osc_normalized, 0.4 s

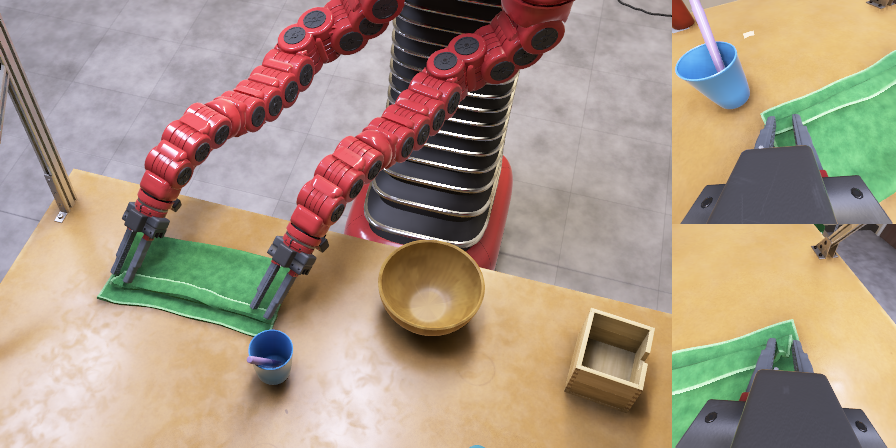R 811 -490 31, 70 -24 -67, -33 -94 -1, 24. L 808 -197 32, 72 -29 -63, -37 -93 0, 24. Camera 1541 177 1409, -56 -17 -81, -29 96 0

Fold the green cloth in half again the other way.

[-0.062, 0.023, 0.208, -0.008, 0.008, 0.000, 0.16, -0.069, 0.030, 0.205, 0.005, 0.004, 0.000, 0.16]
